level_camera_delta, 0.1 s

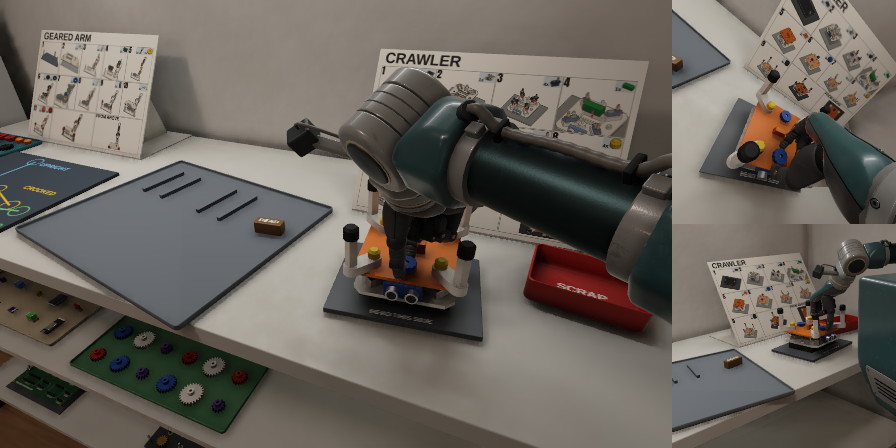R 83 296 395, 0 100 -1, 47 1 88, 15, tips 16 26 124, 16 67 126, 7 45 63, -10 43 56, -22 41 51. Camera 377, -1 53 85, 100 1 0

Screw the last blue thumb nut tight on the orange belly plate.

R501499501501450500502t500500500i500502500m500500503r500499502l501500500
